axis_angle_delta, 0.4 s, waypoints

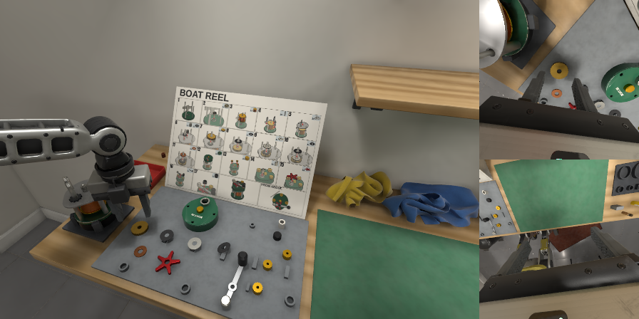R 370 -330 362, 0 0 -100, 0 -100 0, 110. L 433 347 59, 0 0 -100, 43 -90 0, 50. Base. Head 13 36. Camera 125 20 482, 79 18 -58, 23 -97 0

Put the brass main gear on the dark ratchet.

right position: 0.0 0.0 0.0
left position: 0.0 -0.1 -4.5; rotation: -0.48 -0.88 0.04 0.2
base: 0.0 0.0 0.0
